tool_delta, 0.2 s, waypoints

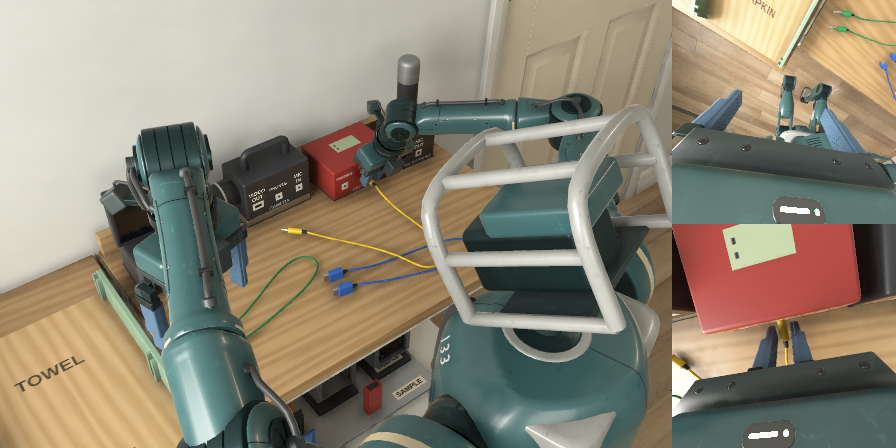R 59 950 1217, -24 91 35, 81 -1 59, 19. L -160 628 571, 0 100 0, 60 0 80, 110. Base. Camera 988, -1 66 75, 100 1 0

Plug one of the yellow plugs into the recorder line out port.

R501500499500500500511 L500500500 B500500500
